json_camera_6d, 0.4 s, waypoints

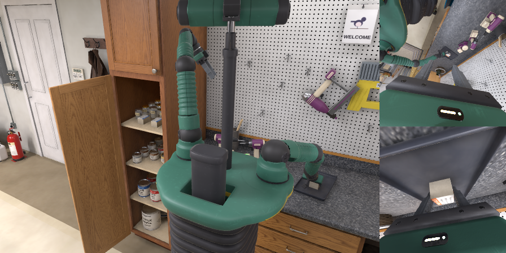R 806 359 1806, 46 41 79, -78 -23 58, 55. L 129 -285 1562, 58 79 21, 21 -39 90, 57. Base. Camera 1989, -2 -92 -39
{"right": {"position": [0.806, 0.359, 1.806], "rotation": [-0.417, 0.884, -0.213, -0.782, -0.229, 0.579], "gripper": 0.055}, "left": {"position": [0.129, -0.285, 1.562], "rotation": [-0.790, 0.473, 0.390, 0.210, -0.390, 0.897], "gripper": 0.057}, "base": [0.000, 0.000, 0.000]}

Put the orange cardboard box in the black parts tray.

{"right": {"position": [0.806, 0.358, 1.805], "rotation": [-0.416, 0.885, -0.210, -0.781, -0.229, 0.580], "gripper": 0.050}, "left": {"position": [0.129, -0.285, 1.562], "rotation": [-0.791, 0.471, 0.390, 0.210, -0.390, 0.896], "gripper": 0.057}, "base": [0.000, 0.000, 0.000]}
